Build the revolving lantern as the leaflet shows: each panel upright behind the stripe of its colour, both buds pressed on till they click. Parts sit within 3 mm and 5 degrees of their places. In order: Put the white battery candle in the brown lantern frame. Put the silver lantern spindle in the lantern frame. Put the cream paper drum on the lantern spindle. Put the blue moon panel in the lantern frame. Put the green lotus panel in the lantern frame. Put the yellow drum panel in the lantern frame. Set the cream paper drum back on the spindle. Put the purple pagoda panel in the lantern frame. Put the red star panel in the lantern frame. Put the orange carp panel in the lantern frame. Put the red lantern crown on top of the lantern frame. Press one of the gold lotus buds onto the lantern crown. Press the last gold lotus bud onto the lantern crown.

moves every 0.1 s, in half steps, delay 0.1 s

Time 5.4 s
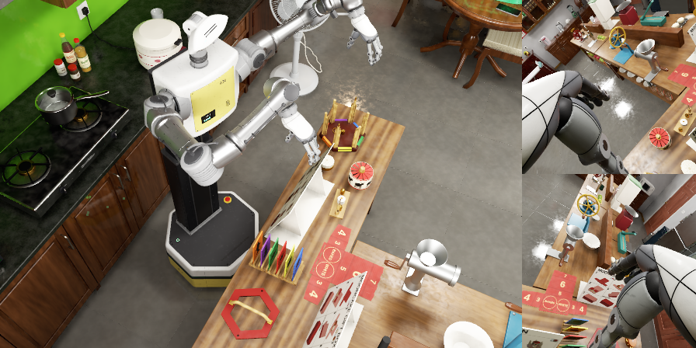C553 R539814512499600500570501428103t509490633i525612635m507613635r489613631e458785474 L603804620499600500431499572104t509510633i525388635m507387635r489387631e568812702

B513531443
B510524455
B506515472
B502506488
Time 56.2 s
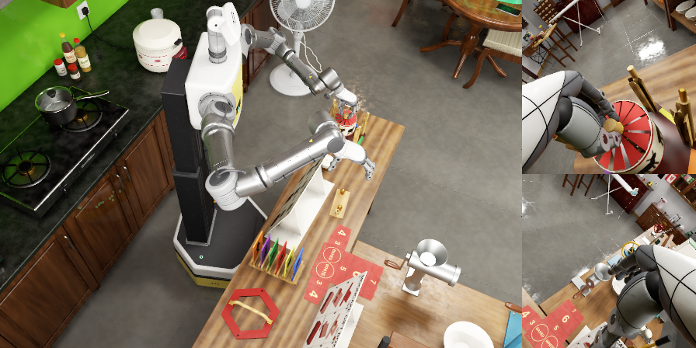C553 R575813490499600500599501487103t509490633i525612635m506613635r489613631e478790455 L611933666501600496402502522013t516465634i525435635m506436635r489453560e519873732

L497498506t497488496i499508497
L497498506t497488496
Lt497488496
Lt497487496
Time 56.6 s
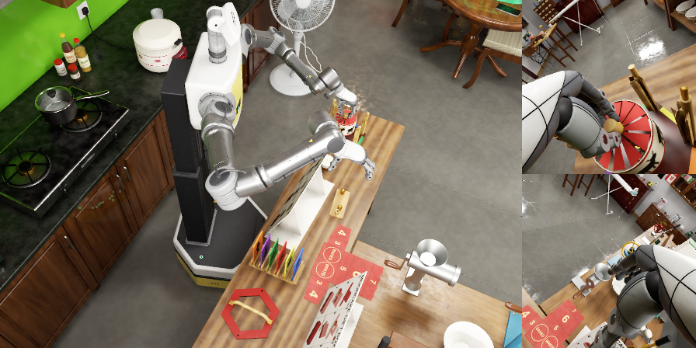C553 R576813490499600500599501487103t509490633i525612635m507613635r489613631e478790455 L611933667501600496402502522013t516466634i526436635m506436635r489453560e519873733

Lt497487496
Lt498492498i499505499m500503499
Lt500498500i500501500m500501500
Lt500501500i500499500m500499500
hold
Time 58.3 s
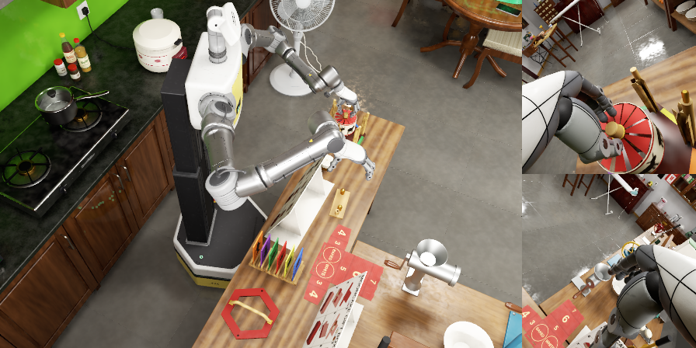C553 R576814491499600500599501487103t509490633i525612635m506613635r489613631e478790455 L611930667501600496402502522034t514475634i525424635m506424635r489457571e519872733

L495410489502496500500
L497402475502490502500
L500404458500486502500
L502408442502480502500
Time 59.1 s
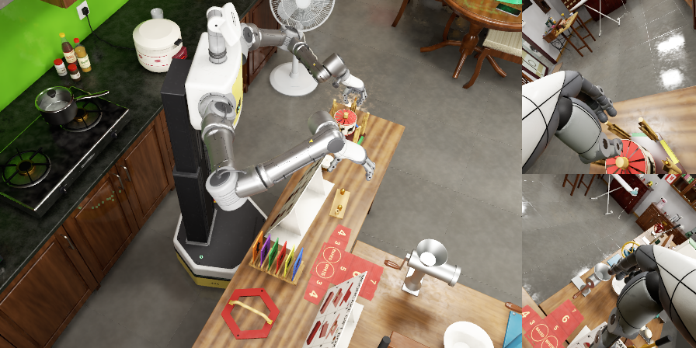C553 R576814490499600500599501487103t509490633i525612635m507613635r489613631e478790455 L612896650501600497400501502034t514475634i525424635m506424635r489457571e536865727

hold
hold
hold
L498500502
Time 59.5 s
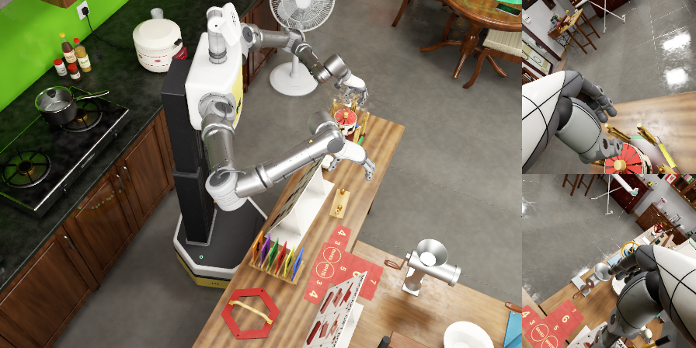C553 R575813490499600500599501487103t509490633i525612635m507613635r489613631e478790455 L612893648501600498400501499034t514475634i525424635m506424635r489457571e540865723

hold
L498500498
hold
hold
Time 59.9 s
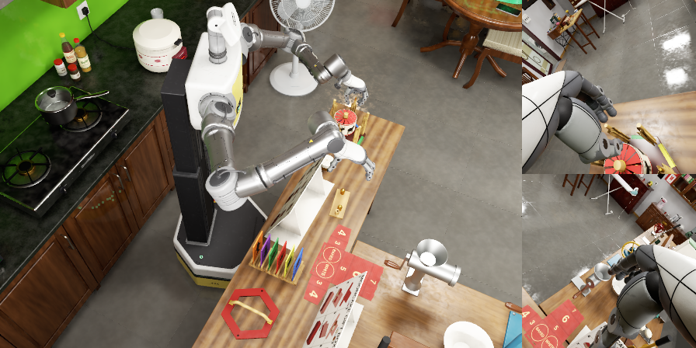C553 R576814490499600500599501487103t509490633i525612635m506613635r489613631e478790455 L612893648501600498400501499034t514475634i525424635m506424635r489457571e540865722

hold
B500499499
B499495492
B497487480
B494478467
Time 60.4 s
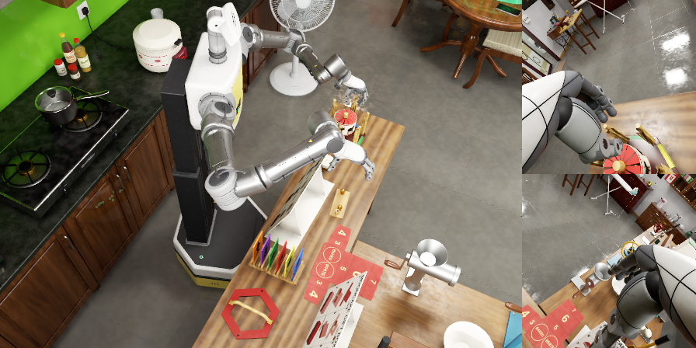C553 R575813489499600499599501486103t509490633i525612635m507613635r489613631e476790454 L612893646501600498400501500034t514475634i525424635m506424635r489457571e541865721

B492470455
B489463445
L494496494 B487457435
B486453429
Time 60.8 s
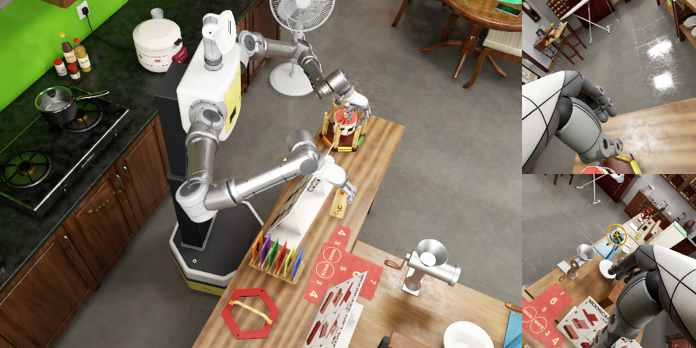C553 R554813464499600499597501474103t509490633i525612635m507613635r489613631e452790442 L611893615500600497401501512034t514475634i525424635m506424635r489457571e549865698

B485450424
B484448420
B484447419
B484449422
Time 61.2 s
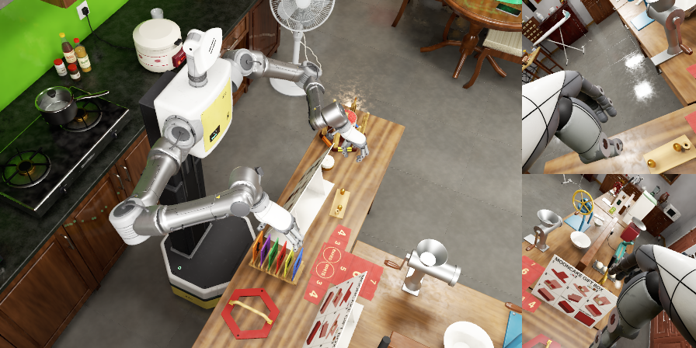C553 R511814426499600500589501454103t509490633i525612635m507613635r489613631e406790426 L599894561500600498406500533034t514475634i525424635m506424635r489457571e556865656

B485450425
B487455432
B489460440
B490467450
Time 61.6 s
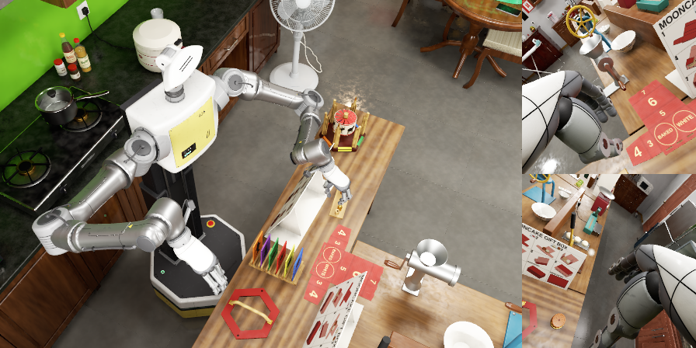C553 R459814398499600500577501436103t509490633i525612635m506613635r489613631e359790421 L574893511500600498415501553034t514475634i525424635m506424635r489457571e554865613

B493475461
B495483474
B498491487
hold
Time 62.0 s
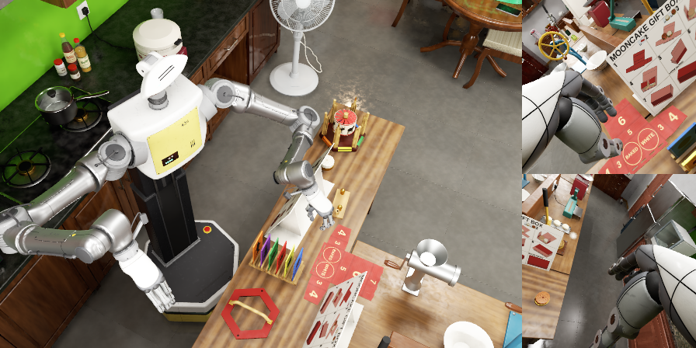C553 R430814388500600500569501427103t509490633i525612635m506613635r489613631e333790422 L557893487500600498422501562034t514475634i525424635m506424635r489457571e549865591

hold
hold
hold
hold
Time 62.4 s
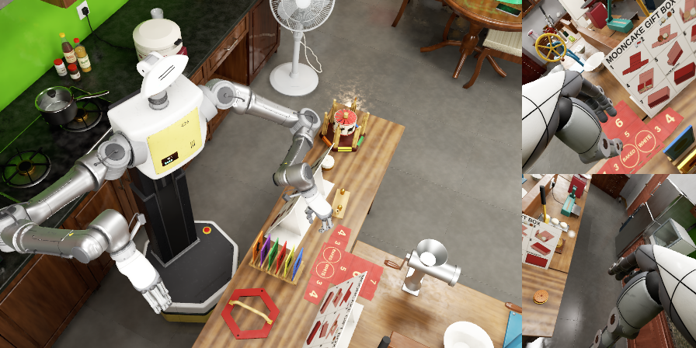C553 R429813388499600500568501427103t509490633i525612635m507613635r489613631e331791423 L558894486499600498422501563034t514475634i525424635m506424635r489457571e549865589

hold
hold
hold
hold
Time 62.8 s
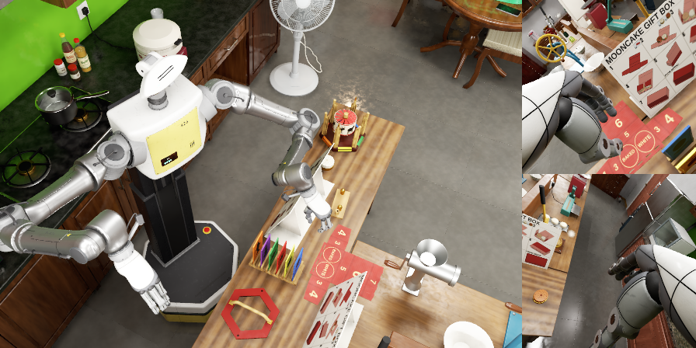C553 R428814388499600500568501427103t509490633i525612635m507613635r489613631e331790423 L556893486499600498422501563034t514475634i525424635m506424635r489457571e549865589

hold
L485526491500494500500t500498500i500503500m500502500
L469554477502486499500t501495500i500506500m500506500
L458576467502480499500t501492500
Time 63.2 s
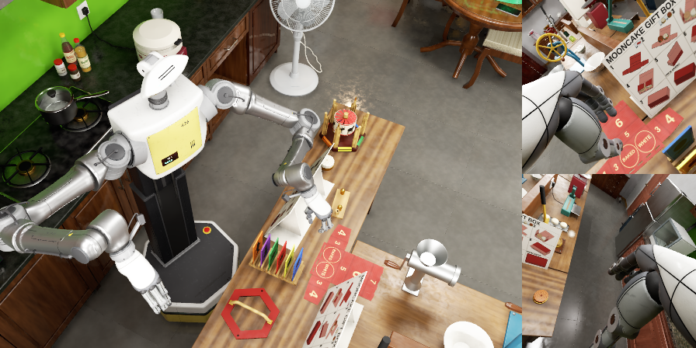C553 R429813388499600500568501427103t509490633i525612635m507613635r489613631e331790423 L556895485499600498421501562033t515474634i525425635m506425635r489457571e548867588

L456584464502478499500t501495501i500505500m500505500
L456590464502480499500i500505500m500505500e455554446
L459588469502482499500t500497500e456546452
L471580480500488500500t500495498i500503499m500502499e464538468
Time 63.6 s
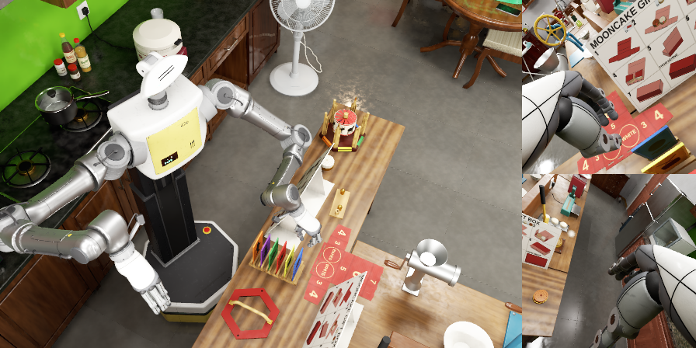C553 R429814387499600500568501427103t509490633i525612635m507613635r489613631e331790423 L548912477499600500413500549020t515468635i525432636m506432635r489457571e540879577

L485568491500492500500t501486496i499507498m500506498r500500497e474528485
L494540499t499500500i500501500m501500500r500500501
L499514503t500496499i500502499m500502499r500500499
Lt499506502i501496501m500497501r500500502
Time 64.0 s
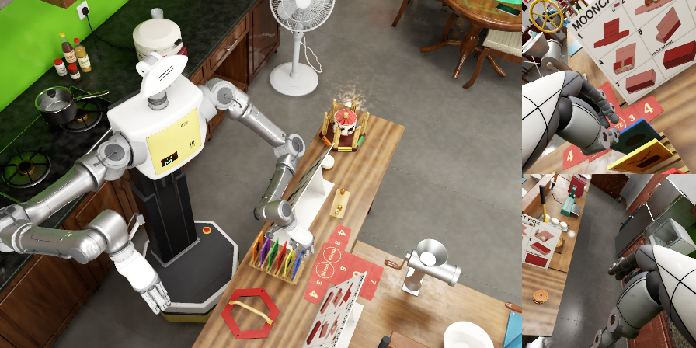C553 R429814388499600500568501427103t509490633i525612635m507613635r489613631e331790423 L544926474500600500410499543005t517459632i525438634m507437634r489457570e534884573

hold
Lr500500501
hold
L501496502
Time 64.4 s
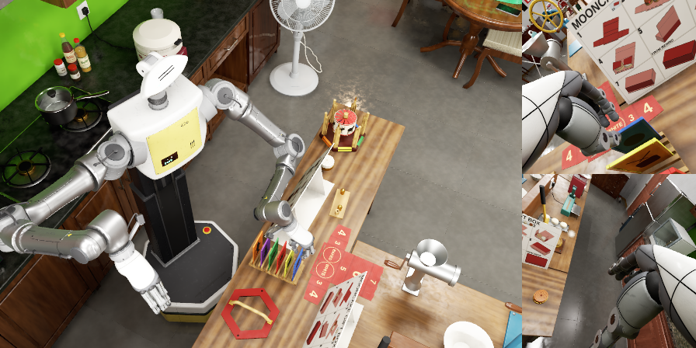C553 R429814388499600500568501427103t509490633i525612635m507613635r489613631e331791423 L544927474500600500410500543014t516464634i526434635m507434635r489457572e534885573

L502496503
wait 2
L499498503
hold
L498508501
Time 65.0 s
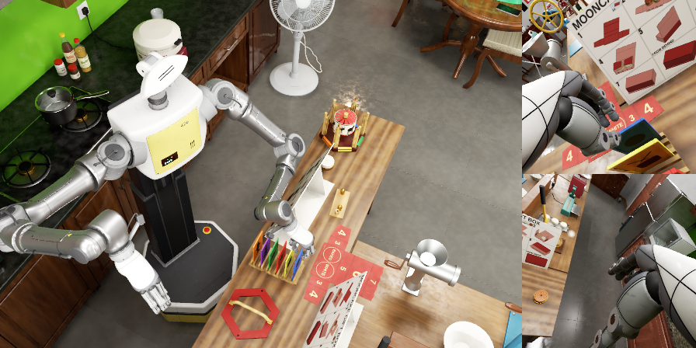C553 R429814388499600500568501427103t509490633i525612635m506613635r489613631e331791423 L544926474500600500410500543014t516465634i526434635m507434635r489457572e534885573

L496526498
L494536499
L496536500
L498526501
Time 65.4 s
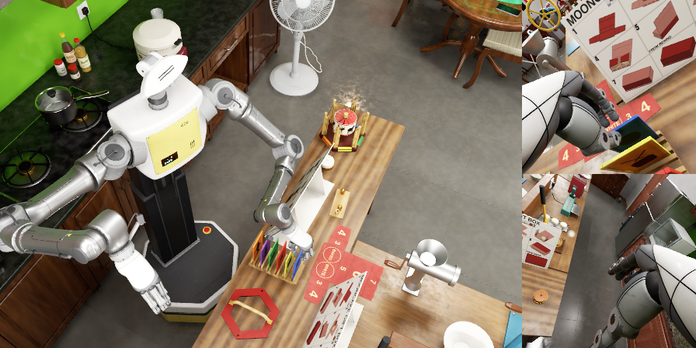C553 R429814388499600500568501427103t509490633i525612635m507613635r489613631e331791423 L543931473499600500410499543014t516465634i526434635m507434635r489457572e532886573

hold
hold
hold
Lt501496500i500503500m500503500
Lt501495500i500505500m500504500
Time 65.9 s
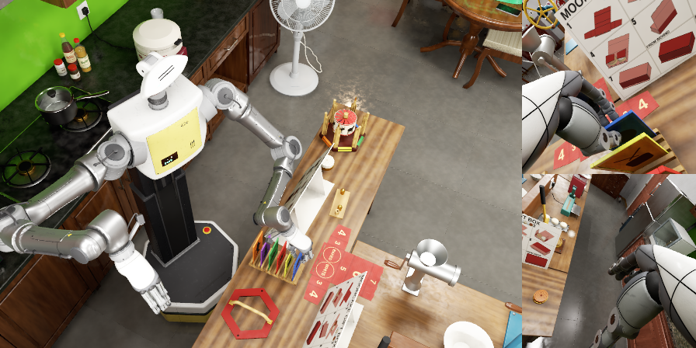C553 R429814388499600500568501427103t509490633i525612635m506613635r489613631e331791423 L543934473500600500410499543014t516465634i526434635m507434635r489457572e531887573

Lt501495500i500505500m500504500
Lt501496500i500505500m500504500
Lt501496500i500505500m500504500
Lt500498500m500504500
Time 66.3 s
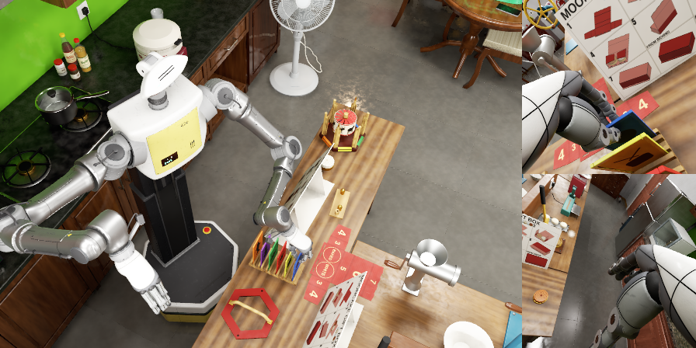C553 R429814388499600500568501427103t509490633i525612635m507613635r489613631e331791423 L543934473500600500410500543004t517459634i526439636m507439635r489457572e531887573

L499488503t500499500i499502500m501500500
L499466503t501492497i499504498m500502498r500500499
L499440503t502485495i498507497m499505497r500500497e518480491
L499418503500502500500t502482493i498509496m499507496r500500497e525472487
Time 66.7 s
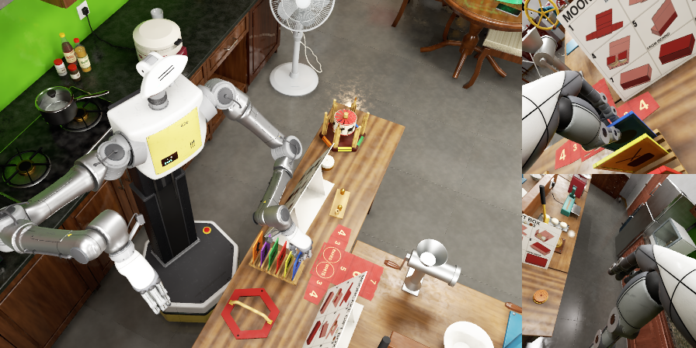C553 R429814388499600500568501427103t509490633i525612635m507613635r489613631e331791423 L543931473500600500410500543002t517459635i526441636m507440635r489457571e532887573

L501402502t502483494r500500497e527468483
L501390502t502483494m500507497r500500497e527466476
L501386502t501484494r500500497e526464470
L504388500t501484494r500500497e527460467
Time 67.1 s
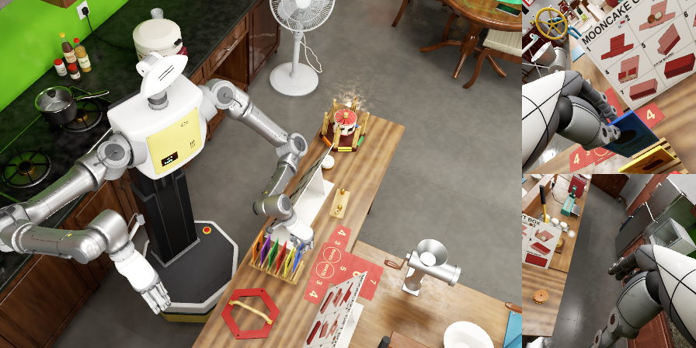C553 R429814388499600500568501427103t509490633i525612635m507613635r489613631e331790423 L543913473500600500410500544000t517457634i526441636m507441634r489457567e537881570

L521396499500498500500t501484494r500499497e528456469
L545408496499496498500t501484494r500499497e531452474
L570424495499496498500t501484494r500499497
L590444494501496497500t501484494
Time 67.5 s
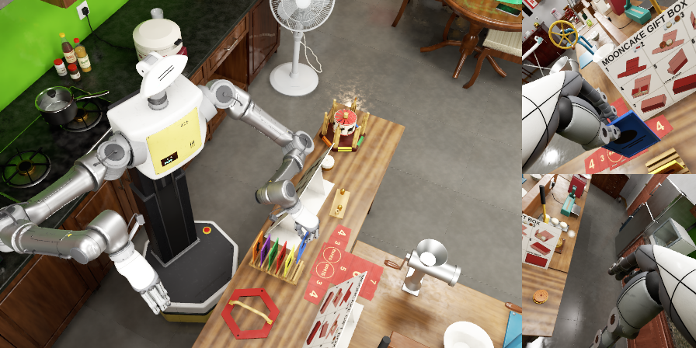C553 R428814388499600500568501427103t509490633i525612635m506613635r489613631e331790423 L547892472500600499410501543000t517457634i526442635m507441635r489456563e543872565

L597460494500496496500t501484494r500499498
L592470493498494497500t501484494
L565478495t501484494r500498499
L532488499t501484494
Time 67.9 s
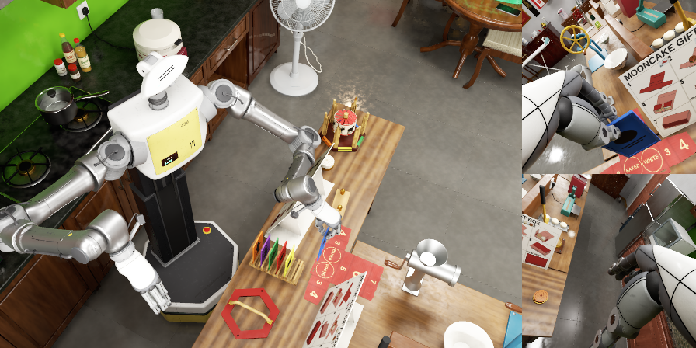C553 R429814388499600500568501427103t509490633i525612635m507613635r489613631e331791423 L566883470502600499408502540000t517457634i526442635m507441635r489455561e548864564

Lt501484494
Lt501484494
L498500504499500498500t501484494
Lt501484494
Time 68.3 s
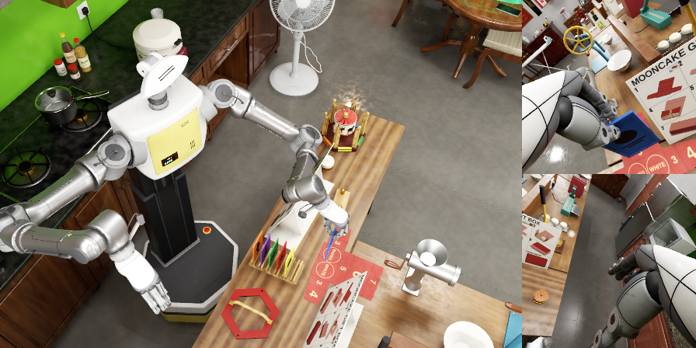C553 R429814388499600500568501427103t509490633i525612635m506613635r489613631e331790423 L570881470502600499408502540000t517457634i526442635m507441635r489453560e549863564

Lt501484494
Lt501484494
Lt501484494
Lt501484494 B501502505
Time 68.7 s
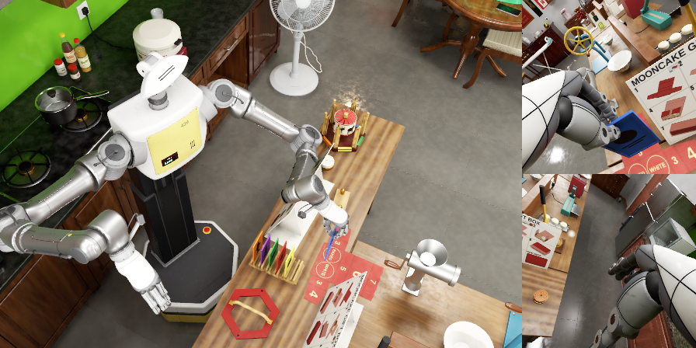C553 R429814388499600500568501427103t509490633i525612635m507613635r489613631e331790423 L570881470503600499408503540000t517457634i526442635m507441635r489453560e549863564

Lt501484494 B502506515
Lt501484494 B504512527
Lt501484494 B506517538
Lt501484494 B508521548
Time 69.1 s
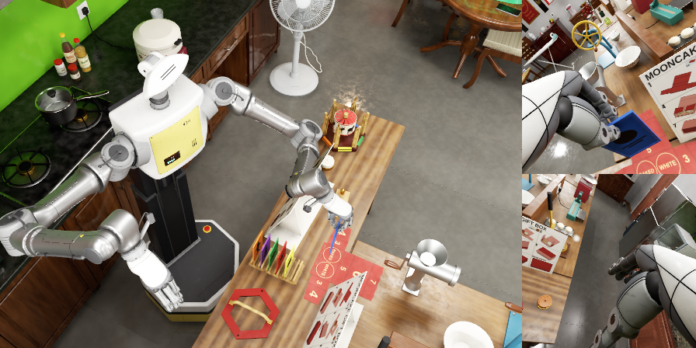C553 R440814390500600500572501430103t509490633i525612635m506613635r489613631e339791421 L577881479503600499406503535000t517457634i526442635m507441635r489453560e551863571

Lt501484494 B509525557
Lt501484494 B509529565
Lt501484494 B510532572
Lt501484494 B510534578
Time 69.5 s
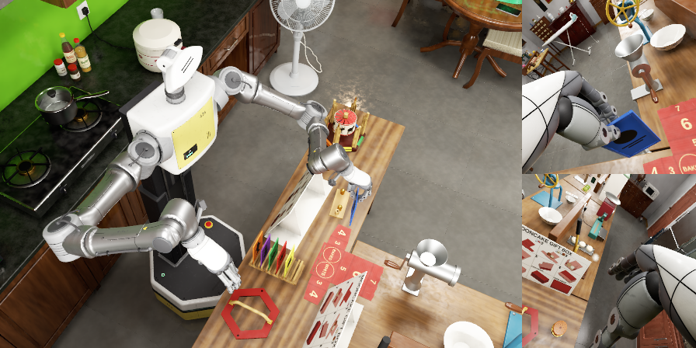C553 R480814403499600500583501444103t509490633i525612635m506613635r489613631e371791416 L599882515503600500402503518000t517457634i526442635m507441635r489453560e556863598

Lt501484494 B511535580
L499498504t501484494 B511537583
Lt501484494i498508497 B512537583
Lt501484494 B511536582
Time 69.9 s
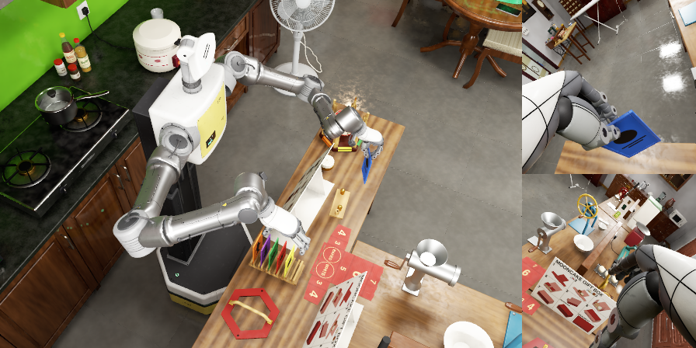C553 R527814432499600500594501465103t509490633i525612635m507613635r489613631e418790419 L617881568503600500400503495000t517457634i526442635m507441635r489453560e557863638

Lt501484494 B511534579
Lt501484494m499507497 B510533575
Lt501484494 B509530567
Lt501484494 B508526560
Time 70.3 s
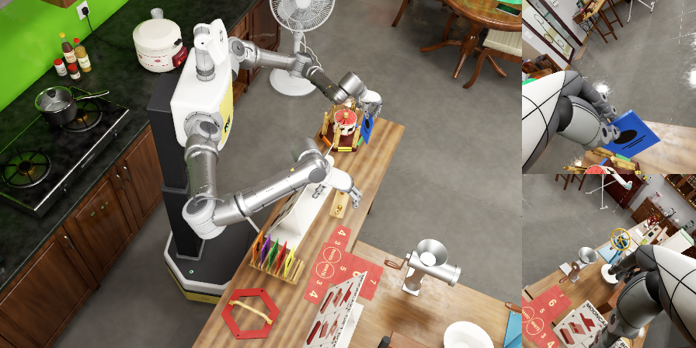C553 R565814469499600500599501486103t509490633i525612635m507613635r489613631e462790432 L623881621503600501404503473000t517457634i526441636m507441635r489453560e548863677

Lt501484494 B508522551
Lt501484494 B507518542
Lt501484494 B505513531
Lt501484494 B503508520
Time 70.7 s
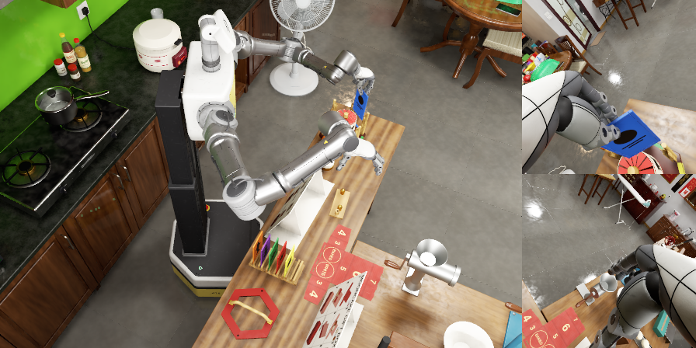C553 R585813496499600499600501500103t509490633i525612635m507613635r489613631e490790446 L620882655503600501409503459000t517457634i526441636m507441635r489453560e537863701

Lt501484494 B501504509
Lt501484494
Lt501484494
Lt501484494
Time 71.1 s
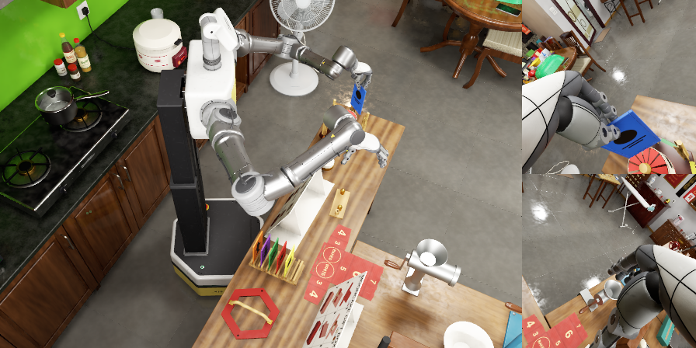C553 R587813500499600499600501503103t509490633i525612635m507613635r489613631e497790450 L619881661503600501410503457000t517457634i526441636m507441635r489453560e534863707

Lt501484494
Lt500484494
Lt500484494
Lt500484494
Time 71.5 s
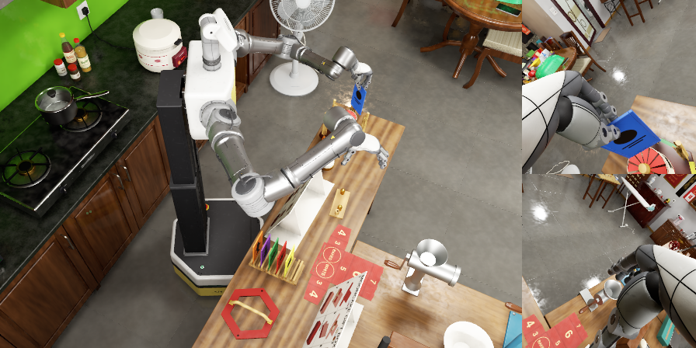C553 R588814500499600500600501503103t509490633i525612635m506613635r489613631e497791450 L619881660503600501410503457000t517457634i526441635m507441635r489453560e534863707

Lt500484494
Lt500484494
Lt500484494
L504494514500498500500t500484494
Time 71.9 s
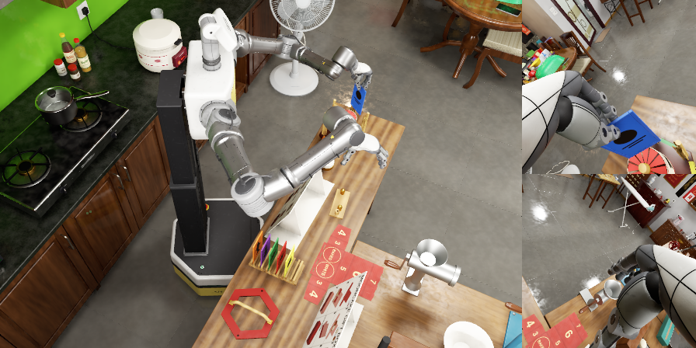C553 R587813500499600500600501503103t509490633i525612635m506613635r489613631e496790450 L619881660503600501410503457000t517457634i526441635m507441635r489453560e534863707

L515486534500496500500t500484494
L527482554499492498500t500484494
L534484567499490498500t500484494
L531500562499492498500t500484494
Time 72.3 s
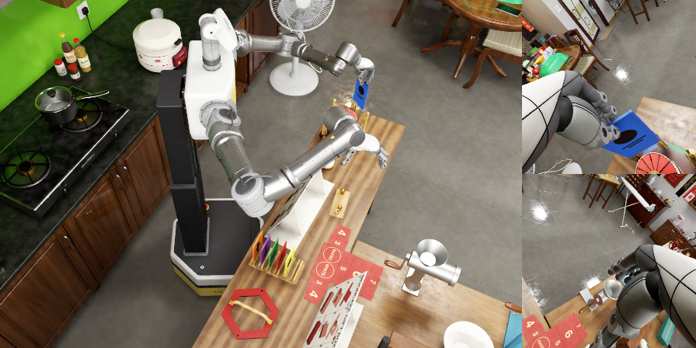C553 R587814500499600500600501503103t509490633i525612635m507613635r489613631e497790450 L624879668503600501412503454000t517457634i526441636m507441635r489453560e534861708

L522524544501494498500t500484494
L511540524t500484494
L503542509t500484494
L499530504t500484494
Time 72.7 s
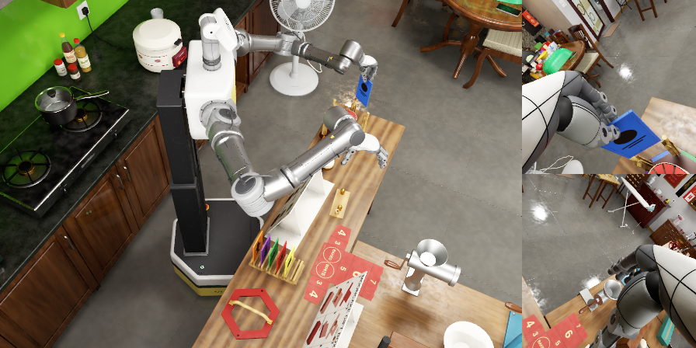C553 R587814500499600499600501503103t509490633i525612635m506613635r489613631e496790450 L628884675503600501413504451000t517457634i526441636m507441635r489453560e533861710

Lt500484494
L496502501t500484494
Lt500484494
Lt500484494
L498500501t500484494
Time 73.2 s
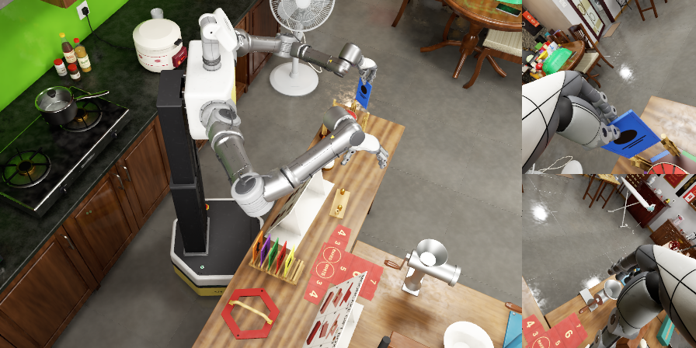C553 R587813500499600499600501503103t509490633i525612635m507613635r489613631e496790450 L628887675504600501413504451000t517457634i526441635m507441635r489453560e532863710

L497504503t500484494
L497508503t500484494
L497508503t500484494
L498508501t499484494e500498500
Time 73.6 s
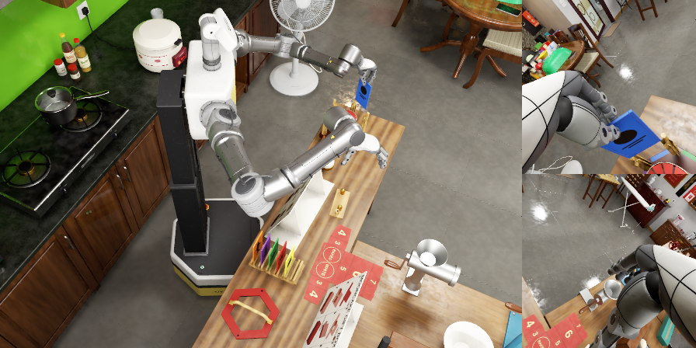C553 R587814500499600500600501503103t509490633i525612635m506613635r489613631e497790450 L628889676504600501413504451000t517457634i526441635m507441635r489453560e532863710

L498510501t499484494
L498510501t499484494
L498510501t499484494
L498510501t499484494
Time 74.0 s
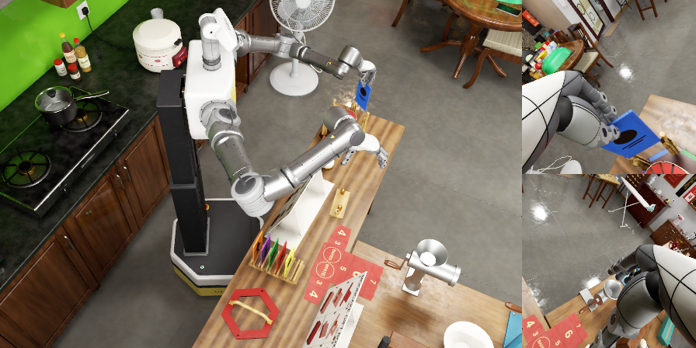C553 R587814500499600499600501503103t509490633i525612635m507613635r489613631e496790450 L628891676504600501413504451000t517457634i526441635m507441635r489453560e531863710

L498510501t499484494
L498510501t499484494
L498510501t499484494
L498512501t499484494
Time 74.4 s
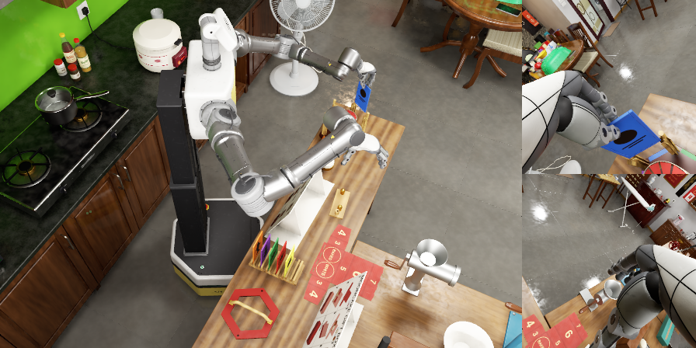C553 R587814500499600500600501503103t509490633i525612635m506613635r489613631e496790450 L628893675504600501413504451000t517457634i526441635m507441635r489453560e531864709

L499510504t499484494
L501510504t499484494
L501508504t499484494
L501510504t499484494
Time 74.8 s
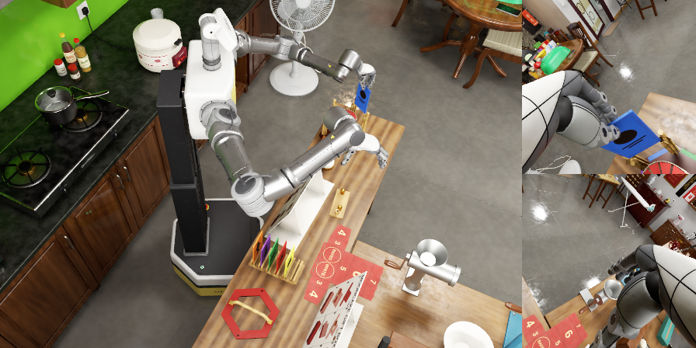C553 R587814500499600499600501503103t509490633i525612635m506613635r489613631e496790450 L629896676504600501413504451000t517457634i526441635m507441635r489453560e530865709

L503510505t499484494
L501510504t499484494
L499508502t499484494
L498510501t499484494
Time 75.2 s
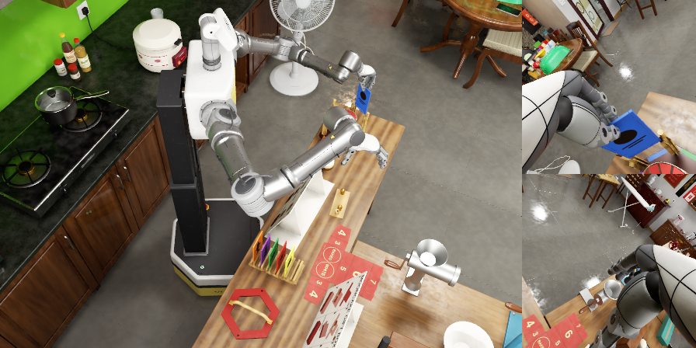C553 R587814500499600500600501503103t509490633i525612635m507613635r489613631e496790450 L630898676504600501413504451000t517457634i526441635m507441635r489453560e530866709

L498510501t499484494i499507498
L497512503t499484494
L497510503t499484494
Lt499484494i498507497
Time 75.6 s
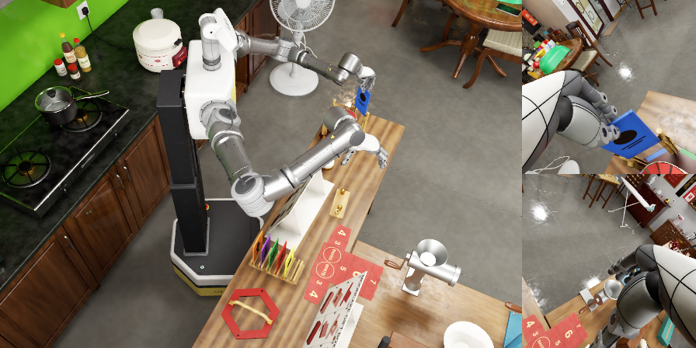C553 R587814500499600500600501503103t509490633i525612635m506613635r489613631e496790450 L630901676504600501413504451000t517457634i526441636m507441635r489453560e529867708

Lt499484494
Lt499484494
Lt499484494
L498508501t499484494
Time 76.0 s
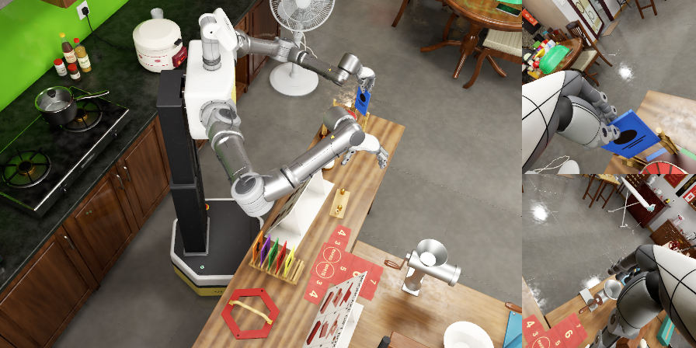C553 R587814500499600499600501503103t509490633i525612635m507613635r489613631e496790450 L630901676504600501413504451000t517457634i526441636m507441635r489453560e529868708

L498534501t499484494
L498562499499502498500t499484494
L498586499t498484494e487530488
L498594501t498484494e488530484
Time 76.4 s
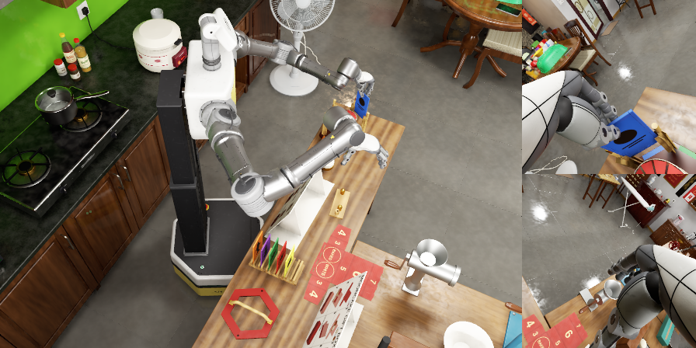C553 R587814500499600500600501503103t509490633i525612635m507613635r489613631e496790450 L630910676504600501413504451000t517457634i526441636m507441635r489453560e528871707

L495590503t498484494e489530480
L496576501t498484494
L496558499t498484494
L496540499t498485494
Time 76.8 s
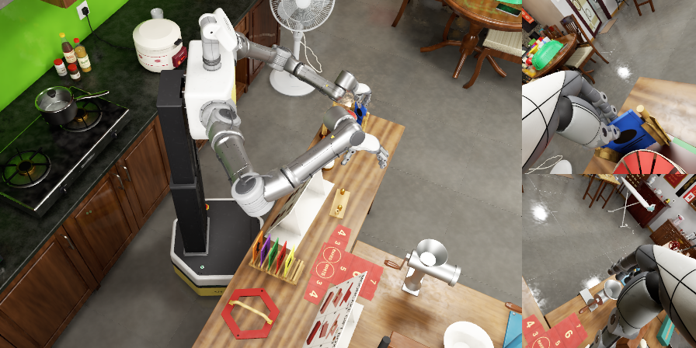C553 R588814500499600499600501503103t509490633i525612635m507613635r489613631e497790450 L630928676504600501413504451000t517457634i526441636m507441635r489453560e525876704

L496520499t498485494i498508497
Lt498485494
Lt498485494
Lt498486495
L498498501t498486495
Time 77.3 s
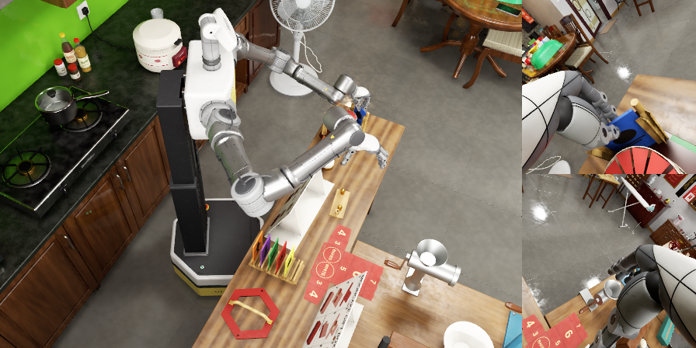C553 R587814500499600500600501503103t509490633i525612635m506613635r489613631e496790450 L630931676505600501413505451000t517457634i526441636m507441635r489453560e524878702

Lt498486495
Lt498485494
Lt498485494
L498498501t498485494
Lt498486495
Lt498486495
Lt498486495
Lt498485494
Lt498485494
Lt498485494
Lt498486495
Lt498486495
Lt499493498i499504499m500504499
Lt500500499i500499500m500500501
Lt500501500m500499500
Li500499500
Lm500499499
Lt500501500i500499500m500499500
Lt499505499i500494499m500495499r500501501
